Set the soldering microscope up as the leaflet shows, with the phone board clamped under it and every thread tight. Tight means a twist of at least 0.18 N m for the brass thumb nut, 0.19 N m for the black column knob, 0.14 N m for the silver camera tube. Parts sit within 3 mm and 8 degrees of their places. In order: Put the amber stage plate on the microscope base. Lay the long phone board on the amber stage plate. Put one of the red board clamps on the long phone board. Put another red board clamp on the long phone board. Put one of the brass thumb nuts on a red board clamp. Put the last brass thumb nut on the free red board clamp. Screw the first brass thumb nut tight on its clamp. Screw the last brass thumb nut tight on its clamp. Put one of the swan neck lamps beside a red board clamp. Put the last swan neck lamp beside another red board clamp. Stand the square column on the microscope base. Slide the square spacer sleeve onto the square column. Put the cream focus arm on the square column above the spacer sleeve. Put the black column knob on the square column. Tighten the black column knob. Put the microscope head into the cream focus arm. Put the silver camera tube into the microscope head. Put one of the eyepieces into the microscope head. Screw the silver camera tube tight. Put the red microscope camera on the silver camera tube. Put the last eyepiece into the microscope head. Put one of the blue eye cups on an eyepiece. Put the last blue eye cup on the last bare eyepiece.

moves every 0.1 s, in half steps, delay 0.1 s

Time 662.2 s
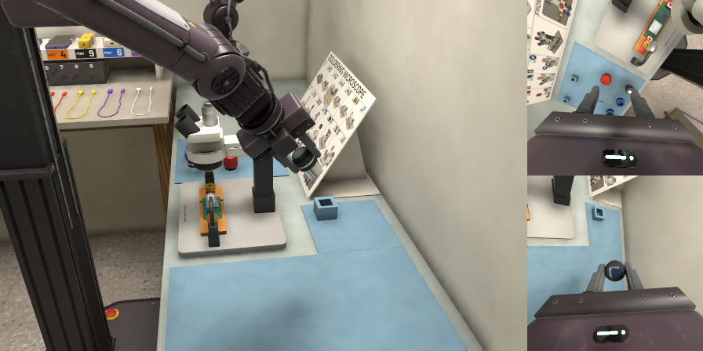C530 R521600430551575542579440510034e445507350 L478621537499600500418499443058e460510597

L499586542500464500500
L501586540502466499500
L501584538501468497500
L499572527499478498500
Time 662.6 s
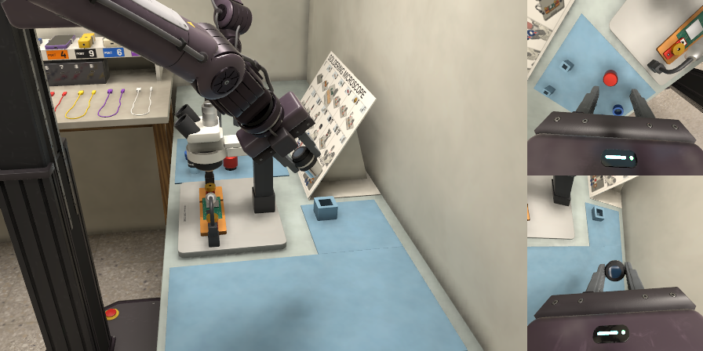C530 R520600430551575542579440510034e444507350 L478641546500600500436500423058e456521598

L497558514
L498550504499498498500
L499546498
L499544498
